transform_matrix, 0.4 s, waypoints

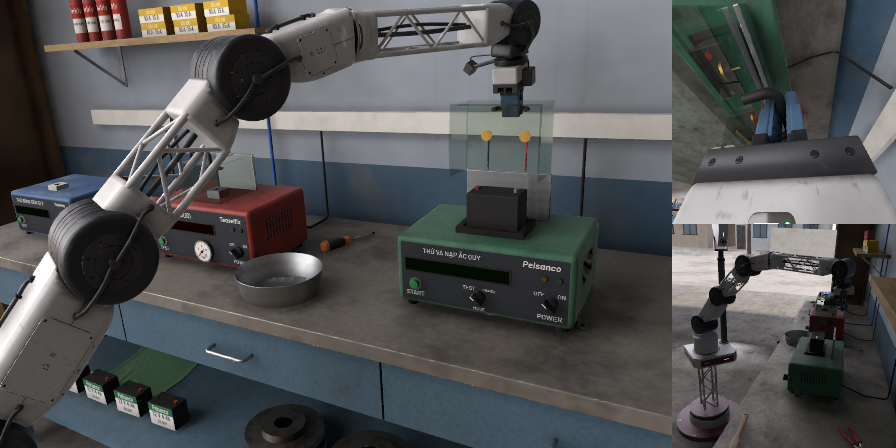R 1083 379 1261, 10 9 -99, 71 69 13, 10. Camera 400 -825 1466, 20 93 -32, 97 -24 -7
matrix: -0.694 0.713 0.100 1.083 0.720 0.688 0.089 0.379 -0.005 0.133 -0.991 1.261; gripper: 0.010

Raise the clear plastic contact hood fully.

matrix: -0.707 0.703 0.081 1.087 0.707 0.702 0.083 0.384 0.002 0.116 -0.993 1.259; gripper: 0.007
